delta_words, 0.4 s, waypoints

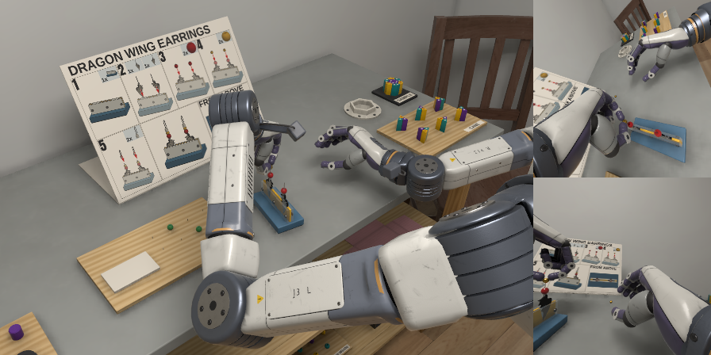R 126 645 941, -81 52 28, -19 -68 71, 30, tips 15 25 124, 21 69 125, 4 69 125, -12 70 122, -27 72 109. L 5 621 856, 3 100 7, -36 8 -93, 0, tips 18 -35 107, 19 -54 108, 6 -43 69, -10 -41 61, -21 -40 55. Base. Camera 715, 0 60 80, 100 0 0

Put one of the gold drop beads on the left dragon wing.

R right 0 tipaway 0 open 1t500499500i500500500r500501500l500500500 L left 1 down 9 away 1 cw 1t500498498i500502498m500500500r500500501l501501501 B500500500
